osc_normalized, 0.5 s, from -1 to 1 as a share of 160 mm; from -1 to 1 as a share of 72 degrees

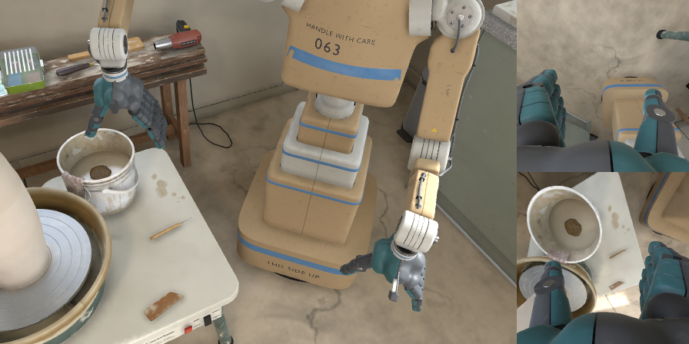R 385 -521 331, 1 0 -100, -34 94 0, 156, tips 0 -96 181, 43 93 184, 14 93 184, -14 93 184, -43 93 184. L 503 242 156, -13 0 -99, 0 -100 0, 156, tips 0 97 180, 43 -93 183, 14 -93 183, -14 -93 183, -43 -93 183. Camera 1179 28 1201, -66 -14 -74, -28 96 7

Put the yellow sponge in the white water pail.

done
